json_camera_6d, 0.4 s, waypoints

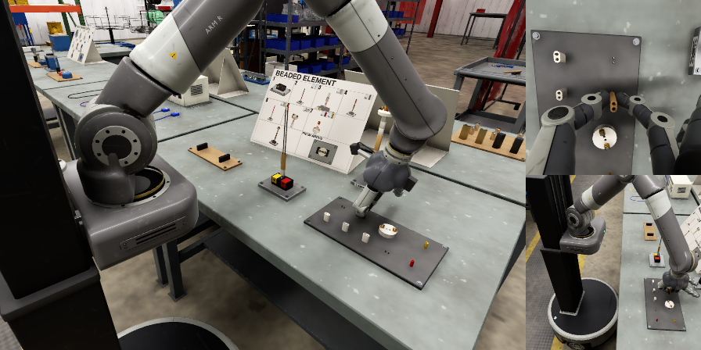R 265 85 799, -16 72 68, 72 -39 58, 5, tips 0 -16 176, 30 124 158, 0 12 178, -30 121 160. Camera 504, 2 -87 -50
{"arm": {"position": [0.265, 0.085, 0.799], "rotation": [-0.680, -0.576, 0.453, 0.716, -0.390, 0.579], "gripper": 0.005, "thumb": [0.000, -0.016, 0.176], "index": [0.030, 0.124, 0.158], "middle": [0.000, 0.012, 0.178], "ring": [-0.030, 0.121, 0.160]}}

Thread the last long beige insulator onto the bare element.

{"arm": {"position": [0.265, 0.077, 0.794], "rotation": [-0.689, -0.572, 0.445, 0.708, -0.397, 0.584], "gripper": 0.000, "thumb": [0.000, -0.011, 0.173], "index": [0.030, 0.110, 0.169], "middle": [0.000, 0.003, 0.174], "ring": [-0.030, 0.110, 0.169]}}
